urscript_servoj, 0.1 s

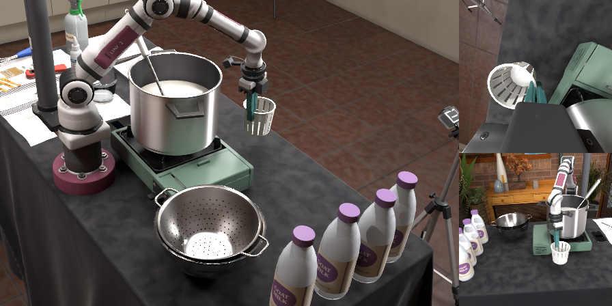R joints 23 38 83 -13 64 32, 449 -175 149, 10 2 -100, -96 -26 -10, 1. Camera -521 -1207 1044, 53 61 -59, 79 -61 7
servoj([0.4013, 0.6567, 1.4547, -0.2289, 1.1142, 0.5655])
rq_move(253)

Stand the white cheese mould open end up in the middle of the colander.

servoj([0.4029, 0.6574, 1.4499, -0.2314, 1.1196, 0.5627])
rq_move(255)
